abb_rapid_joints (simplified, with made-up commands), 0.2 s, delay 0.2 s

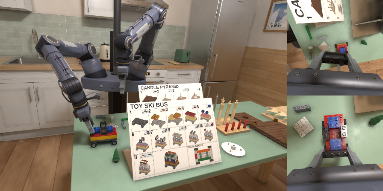R joints 14 75 36 69 -46 55 -73, 566 -48 849, -8 32 -94, 97 25 0, 63. L joints -11 39 9 91 -29 61 126, 494 93 1030, 0 0 -100, 100 0 0, 63. Torso joints 596. Base. Camera 1308 158 1298, -94 5 -34, 3 100 6
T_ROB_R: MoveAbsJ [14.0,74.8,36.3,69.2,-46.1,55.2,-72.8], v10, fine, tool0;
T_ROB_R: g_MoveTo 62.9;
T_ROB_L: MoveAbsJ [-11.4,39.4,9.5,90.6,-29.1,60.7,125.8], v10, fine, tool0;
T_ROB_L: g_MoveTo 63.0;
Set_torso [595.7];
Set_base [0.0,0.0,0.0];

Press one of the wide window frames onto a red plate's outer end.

T_ROB_R: MoveAbsJ [14.0,74.8,36.3,69.1,-46.1,55.4,-72.8], v10, fine, tool0;
T_ROB_R: g_MoveTo 53.2;
T_ROB_L: MoveAbsJ [-13.4,47.7,8.5,91.1,-32.2,53.2,132.2], v200, fine, tool0;
T_ROB_L: g_MoveTo 53.3;
Set_base [-0.1,-0.2,0.0];
